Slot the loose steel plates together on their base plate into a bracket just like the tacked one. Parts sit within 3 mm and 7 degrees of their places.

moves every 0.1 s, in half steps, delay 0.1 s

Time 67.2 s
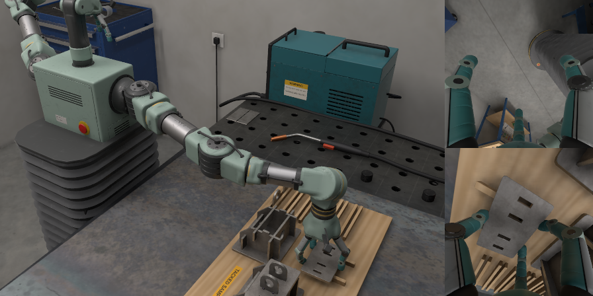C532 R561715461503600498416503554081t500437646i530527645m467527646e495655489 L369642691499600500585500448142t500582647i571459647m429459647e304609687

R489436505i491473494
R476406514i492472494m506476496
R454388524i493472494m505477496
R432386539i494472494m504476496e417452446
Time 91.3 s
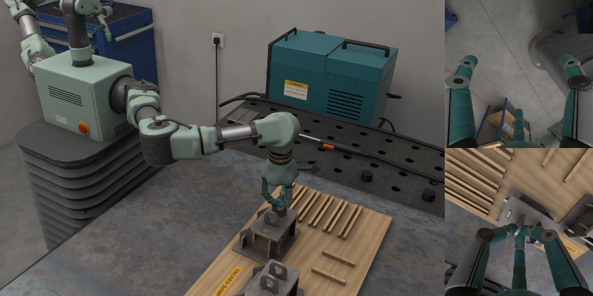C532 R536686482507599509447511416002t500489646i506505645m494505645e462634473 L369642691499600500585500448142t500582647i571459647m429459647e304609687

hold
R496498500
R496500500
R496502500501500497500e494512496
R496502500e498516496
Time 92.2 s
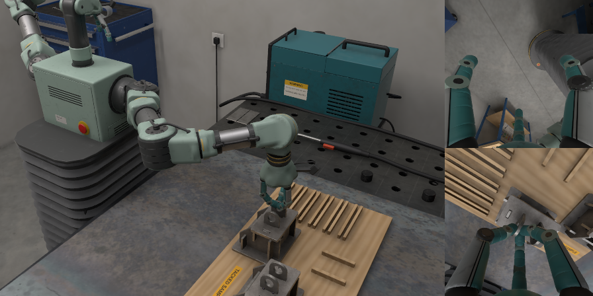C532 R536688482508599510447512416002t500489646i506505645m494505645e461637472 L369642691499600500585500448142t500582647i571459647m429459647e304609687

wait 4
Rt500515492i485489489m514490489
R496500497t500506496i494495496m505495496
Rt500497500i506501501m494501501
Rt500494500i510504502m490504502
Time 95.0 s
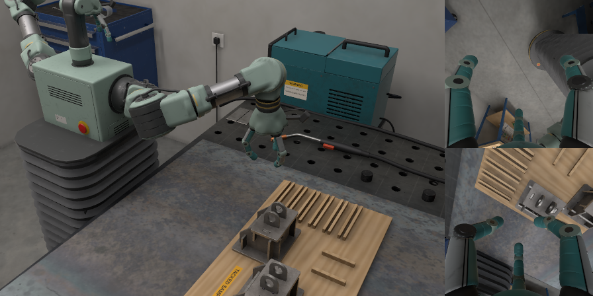C532 R529659497508599509447512416060t500462646i533519646m467519647e458619476 L369642691499600500585500448142t500582647i571459647m429459647e304609687

hold
hold
hold
hold
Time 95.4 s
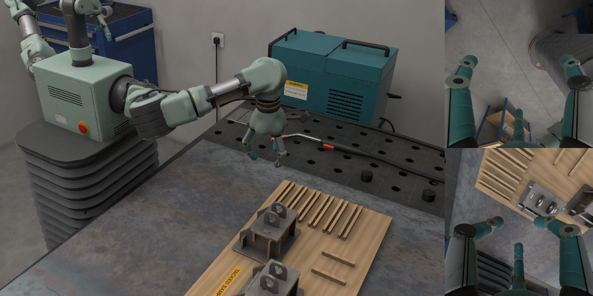C532 R529659497508599510447512416060t500462646i533519646m467519647e458619476 L369642691499600500585500448142t500582647i571459647m429459647e304609687

hold
hold
hold
hold
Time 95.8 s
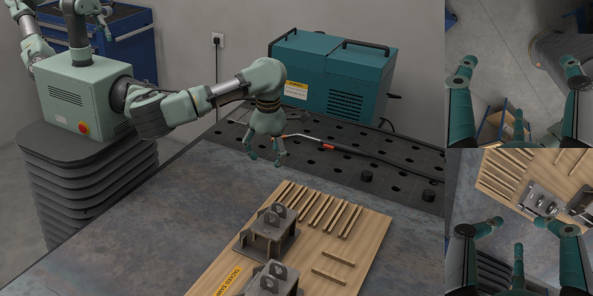C532 R529659497508599510447512416060t500462646i533519646m467519647e458619476 L369642691499600500585500448142t500582647i571459647m429459647e304609687

done
